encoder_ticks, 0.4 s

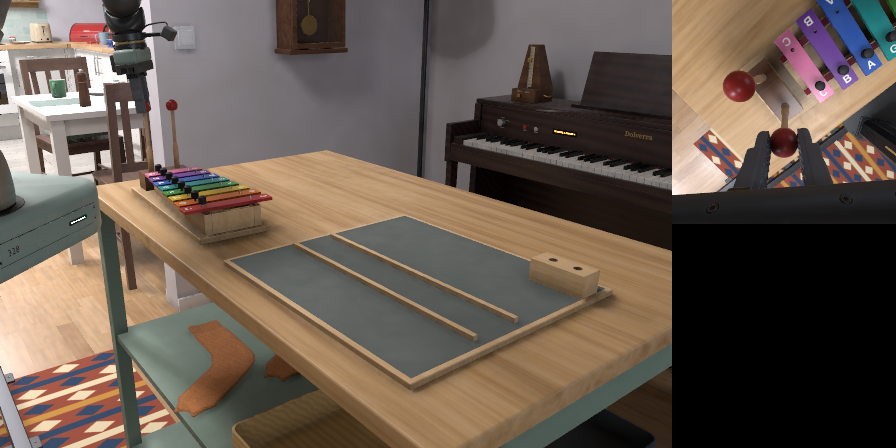R joints -73 28 27 102 -22 54 95, 28 513 997, 9 3 -100, 27 -96 0, 24. Torso joints 531. Base. Camera 776 -671 1186, -24 91 -32, 97 26 0
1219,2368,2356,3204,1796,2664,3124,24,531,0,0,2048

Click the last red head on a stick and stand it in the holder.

1219,2368,2356,3204,1795,2665,3124,36,531,0,0,2048
